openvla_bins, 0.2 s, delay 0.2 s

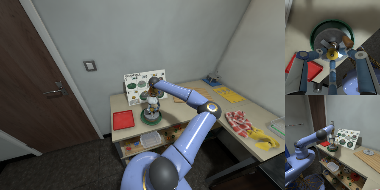R 76 113 769, 0 77 64, 39 59 -71, 37, tips 0 -26 145, 23 14 146, -23 14 146. Base. Camera 682, 0 -77 -64

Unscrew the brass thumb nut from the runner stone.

128 125 126 128 169 161 73 128 126 129 128 128 128 126 129 128 128 128 128
